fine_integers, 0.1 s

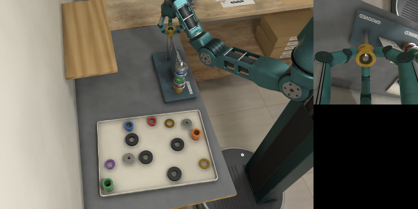R 379 -510 219, 0 0 -100, 18 98 0, 34, tips 0 -26 152, 22 13 152, -21 12 152. Base. Camera 645 484 1124, -12 -55 -83, -98 19 2
37903,-50972,21930,-2822,-31283,-25,3429,0,-2605,15183,2245,1296,15166,-2110,1218,15173,0,0,0

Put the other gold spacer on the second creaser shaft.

37860,-50905,20514,-2815,-31286,-11,1949,0,-1848,14913,1449,498,14767,-1305,415,14768,1,1,-1
